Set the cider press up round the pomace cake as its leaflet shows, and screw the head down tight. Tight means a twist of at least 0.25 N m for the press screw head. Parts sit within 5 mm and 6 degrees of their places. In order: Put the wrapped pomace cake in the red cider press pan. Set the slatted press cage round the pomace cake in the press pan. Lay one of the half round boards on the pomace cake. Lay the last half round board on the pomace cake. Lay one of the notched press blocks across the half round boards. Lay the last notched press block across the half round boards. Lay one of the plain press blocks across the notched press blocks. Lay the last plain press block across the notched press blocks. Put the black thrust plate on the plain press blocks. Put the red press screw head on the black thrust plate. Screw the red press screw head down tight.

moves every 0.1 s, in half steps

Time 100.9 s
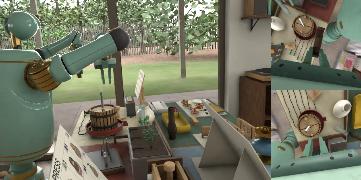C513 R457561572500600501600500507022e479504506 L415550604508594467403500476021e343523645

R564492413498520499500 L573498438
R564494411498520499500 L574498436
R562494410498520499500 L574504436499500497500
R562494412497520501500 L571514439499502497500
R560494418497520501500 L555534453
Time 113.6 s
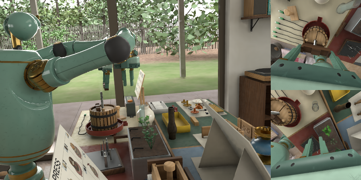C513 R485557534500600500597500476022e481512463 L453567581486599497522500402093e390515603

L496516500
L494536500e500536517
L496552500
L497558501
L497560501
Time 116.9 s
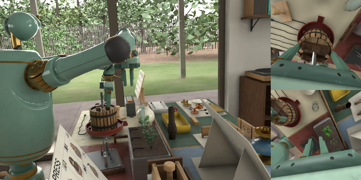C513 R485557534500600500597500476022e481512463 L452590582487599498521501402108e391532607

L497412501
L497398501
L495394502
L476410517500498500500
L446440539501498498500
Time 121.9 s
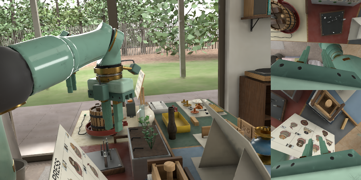C513 R479558397500600500582500443022e449512335 L424557516500600500491500400040e367514563

B485453500
B485453501
B486455501
B487457500
B487460500
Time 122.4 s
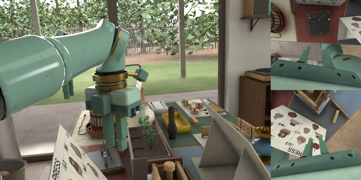C513 R483558371500600500582500443022e453512308 L428557490500600500491500400040e370514537

B488464500
B490468500
B491471500
B492475500
B494480500
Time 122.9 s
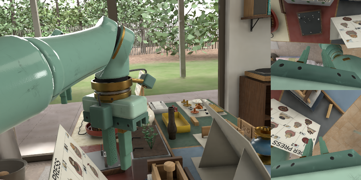C513 R485558354500600500582500443022e455512291 L430557474500600501491501400040e372514519

B495485500
B497490500
B499495500
hold
hold
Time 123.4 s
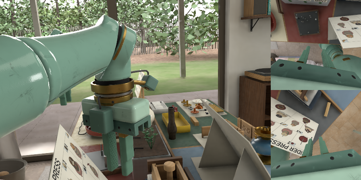C513 R485558351500600500582500443022e456512286 L430557470500600500491500400040e373514514

hold
hold
hold
hold
R502498501500500500526 L498498499
R524500499500506500500 L498486499
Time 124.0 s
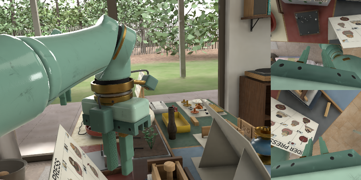C513 R486557351500600500582500443033e456512286 L430557470500600500491500400040e373513514

R552500499500510500500 L500474500
R575500499500514500500 L501472498
R591504499501520498500 L498476499
R590524500499522497500 L497486501
R581546501499522497500 L498496499
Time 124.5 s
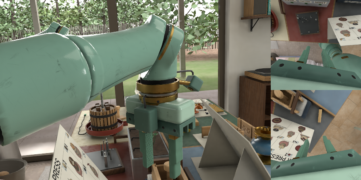C513 R506560351499600500572500431048e462512294 L430551470500600500491500400040e373510513

R564570501501520498500
R543588499501518498500
R522598500501516498500
R509600499499514497500
R504604500501514498500
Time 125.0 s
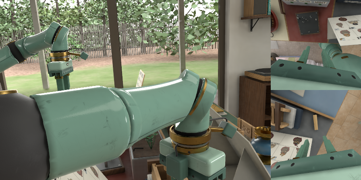C513 R516584351499600499560500420048e467522300 L430551470500600500491500400040e373510513

R503602499501512498500e507536505
R499600497501512498500
R497594497501510498500
R496576499501508498500
R497554501501506498500
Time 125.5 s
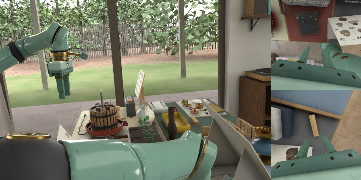C513 R516609351500600499551500414048e469532302 L430551470500600500491500400040e373510513

R497526501501504498500
hold
R498500499
hold
R498504499
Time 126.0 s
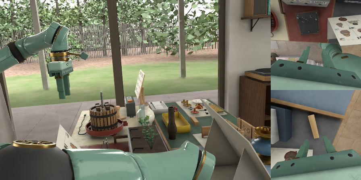C513 R516613351500600499550499413048e470534303 L430551470500600500491500400040e373510513

R500524500 L500498500
R499546502
R500554500
R498550499
R500544500
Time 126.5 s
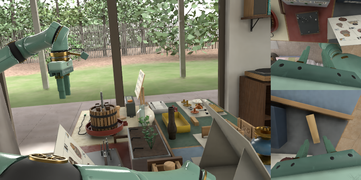C513 R516624351500600499550499413048e470539305 L430551470500600500491500400040e373510513

R500538500
R500522500
hold
hold
R498498499501500498460
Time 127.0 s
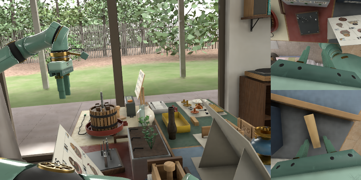C513 R516630351500600499550499413048e471542307 L430551470500600500491500400040e373510513

R500498500500500500460
R500498500500500500464
hold
hold
hold
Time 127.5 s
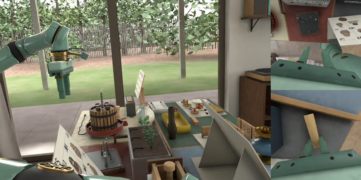C513 R516630351501600500550499413023e471542307 L430551470500600500491500400040e373510513

R500474500e500480496
R502446501
R500424500500498500500
R499410502
R500400500499496502500
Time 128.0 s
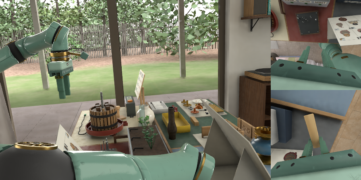C513 R517611351501600500551499414023e470534303 L430551470500600500491500400040e373510513

R499394497499492502500
R499392497499490502500
R498394499499490502500e493450495
R497394503499492502500
R490392509500490500500
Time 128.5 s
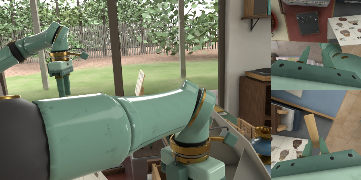C513 R517585351501600500557500418023e467522299 L430551470500600500491500400040e373510513

R479396515500488500500
R469400520499488502500
R452412531499490502500
R435424539500490500500
R422442547499488502500
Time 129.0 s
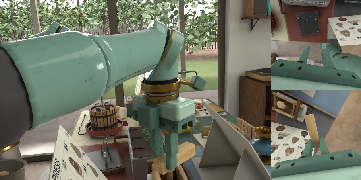C513 R504559359501600500566499425023e464510299 L430551470499600500491500400040e373510513

R415458553499488502500
R409472557499490502500
R407482556499490502500
R412484556501492503500
R419484554501492503500
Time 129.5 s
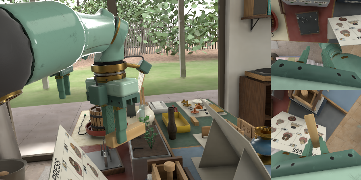C513 R480552374501600500573499431023e463502303 L430551470500600500491500400040e373510513

R433488545501492503500
R451492533
R474496518500498500500
hold
hold
hold
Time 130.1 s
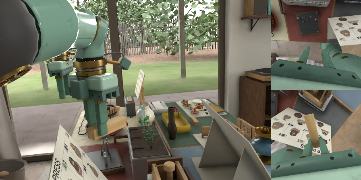C513 R472551380501600500575499434023e463498309 L430551470500600500491500400040e373510513

hold
B500503499
B500506499
B500510498
B500513497
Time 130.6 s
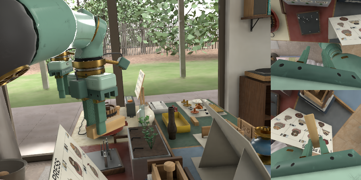C513 R471551382501600500575499433023e462498310 L429551473500600500491500400040e372510515

R497498501 B500516496
B500519496
B500523495
B501526495
B501529494
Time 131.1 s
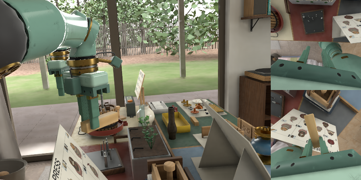C513 R466551392501600500573499432023e456498319 L426551483500600500489500401040e370510525

B500532493
B500534493
B501537493
B501540492
B500543491
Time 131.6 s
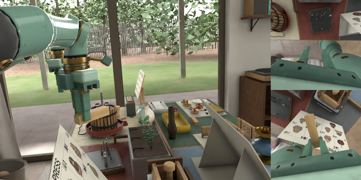C513 R459551405501600500572499430023e446498334 L421551497500600500486500401040e366510543

B500545490
B501548489
B501549490
B501551489
B501554489
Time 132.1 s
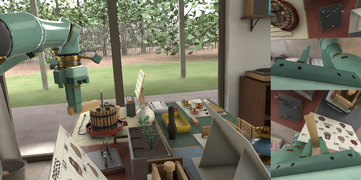C513 R448551428501600500568499427023e433498355 L415551521500600500482500402040e362510567

B501556489
B501557488
B501558487
B501560487
B501561487
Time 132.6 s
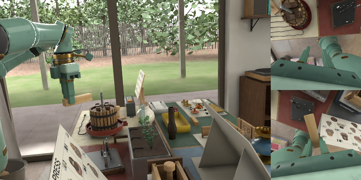C513 R437551453501600500565499424023e419498381 L408551548500600500477500403040e358510595

B501561487
B502562487
B502563487
B501564487
B501564487
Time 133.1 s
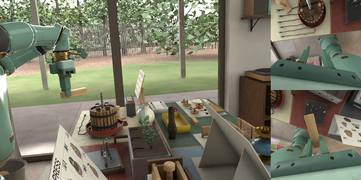C513 R428551478501600500561499421023e406498410 L404551574500600500473500404040e355510627

B501564486
B501564486
B501564487
B501564487
B501563487
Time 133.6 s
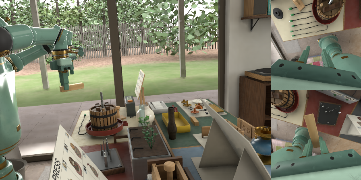C513 R418551510501600499557499418023e393498440 L399551607500600500468500405040e354510659

B502561487
B502561487
B501560487
B501558488
B501558488
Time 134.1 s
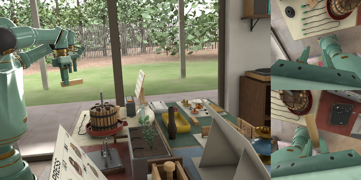C513 R411551537501600499553499415023e383498469 L397551636500600500463500407040e355510690

B501556488
B501554489
B501551489
B501550489
B501548490
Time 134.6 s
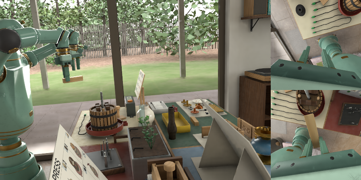C513 R406551561501600499549499413023e375498495 L397551660500600500459500409040e356510717

B500545491
B500543491
B501541491
B501538492
R500500500 B500535493
